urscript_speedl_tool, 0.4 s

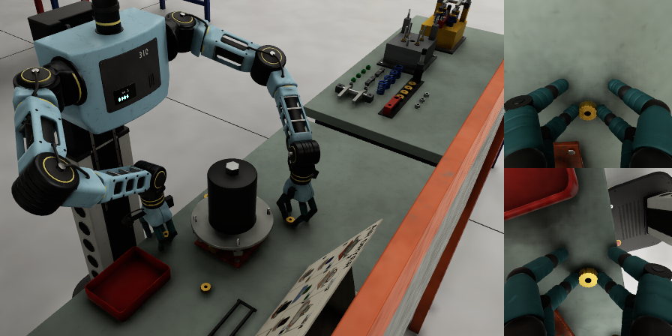R -223 937 901, 4 100 3, -64 0 77, 46, tips 18 -31 131, 19 31 131, -19 18 131, -19 -18 131. L 157 936 998, -4 100 -4, 77 0 -64, 45, tips 19 31 131, 19 -31 131, -19 -18 132, -19 17 131. Base. Camera 953, 2 61 79, 100 -3 0

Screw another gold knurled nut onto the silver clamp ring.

speedl(in_tool([-0.061, -0.051, -0.157, 0.02, 0.00, 0.43]), a=5) # right
rq_move(151) # right
set_thumb([0.000, 0.000, 0.000]) # right
set_index([0.000, 0.000, 0.000]) # right
set_middle([0.000, 0.000, 0.000]) # right
set_ring([0.000, 0.000, 0.000]) # right
speedl(in_tool([-0.080, -0.008, -0.153, 0.02, 0.00, 0.35]), a=5) # left
rq_move(150) # left
set_thumb([0.000, 0.000, 0.000]) # left
set_index([0.000, 0.000, 0.000]) # left
set_middle([0.000, 0.000, 0.000]) # left
set_ring([0.000, 0.000, 0.000]) # left
set_base([0.000, 0.000, 0.000])
